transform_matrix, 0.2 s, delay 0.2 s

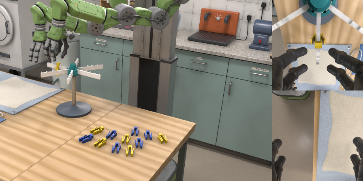R 346 -473 165, 0 0 -100, 100 7 0, 126, tips 18 -74 147, 18 74 147, -18 74 147, -18 -74 147. L 528 -219 258, 0 -17 -99, 100 0 0, 38, tips 18 27 147, 18 -27 147, -18 -27 146, -18 27 147. Base. Camera 1740 828 741, -83 -42 -38, -47 88 5
right matrix: -0.071 0.997 -0.001 0.346 0.997 0.071 0.004 -0.473 0.004 -0.001 -1.000 0.165; gripper: 0.126; thumb: 0.018 -0.074 0.147; index: 0.018 0.074 0.147; middle: -0.018 0.074 0.147; ring: -0.018 -0.074 0.147
left matrix: 0.003 1.000 -0.002 0.528 0.985 -0.003 -0.171 -0.219 -0.171 -0.002 -0.985 0.258; gripper: 0.038; thumb: 0.018 0.027 0.147; index: 0.018 -0.027 0.147; middle: -0.018 -0.027 0.146; ring: -0.018 0.027 0.147
base: 0.000 0.000 0.000

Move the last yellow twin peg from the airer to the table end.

right matrix: -0.071 0.997 -0.001 0.346 0.997 0.071 0.003 -0.473 0.004 -0.001 -1.000 0.164
left matrix: -0.001 1.000 0.001 0.530 0.985 0.001 -0.173 -0.220 -0.173 0.001 -0.985 0.237; gripper: 0.027; thumb: 0.018 0.022 0.147; index: 0.018 -0.021 0.147; middle: -0.018 -0.022 0.146; ring: -0.018 0.022 0.147
